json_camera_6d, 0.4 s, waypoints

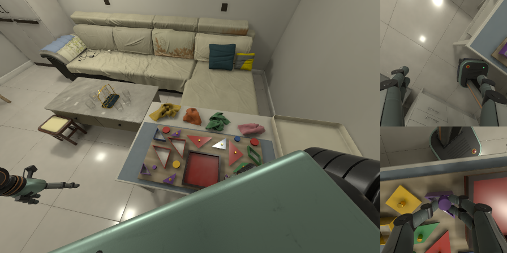R 236 328 718, -3 56 83, -97 -21 11, 17, tips 0 -17 145, 12 17 146, -12 16 146. L -573 281 540, 0 56 83, 94 -28 19, 126, tips 0 75 145, 12 -74 147, -12 -74 147. Base. Head -20 56. Camera 1635, 0 -56 -83
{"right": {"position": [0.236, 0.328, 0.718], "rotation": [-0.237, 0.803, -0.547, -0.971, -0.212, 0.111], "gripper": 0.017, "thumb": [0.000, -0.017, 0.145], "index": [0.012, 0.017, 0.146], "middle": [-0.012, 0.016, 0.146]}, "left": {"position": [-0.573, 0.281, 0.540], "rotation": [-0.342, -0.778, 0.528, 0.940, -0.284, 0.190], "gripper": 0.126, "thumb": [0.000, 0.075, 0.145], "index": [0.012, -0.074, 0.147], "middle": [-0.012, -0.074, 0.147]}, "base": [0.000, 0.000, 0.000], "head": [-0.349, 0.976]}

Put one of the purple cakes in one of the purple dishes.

{"right": {"position": [0.235, 0.326, 0.720], "rotation": [-0.237, 0.800, -0.551, -0.971, -0.210, 0.113], "gripper": 0.002, "thumb": [0.000, -0.008, 0.141], "index": [0.012, 0.009, 0.143], "middle": [-0.012, 0.009, 0.144]}, "left": {"position": [-0.575, 0.278, 0.545], "rotation": [-0.342, -0.775, 0.532, 0.940, -0.284, 0.190], "gripper": 0.126, "thumb": [0.000, 0.075, 0.145], "index": [0.012, -0.074, 0.147], "middle": [-0.012, -0.074, 0.147]}, "base": [0.010, 0.000, 0.000], "head": [-0.349, 0.976]}
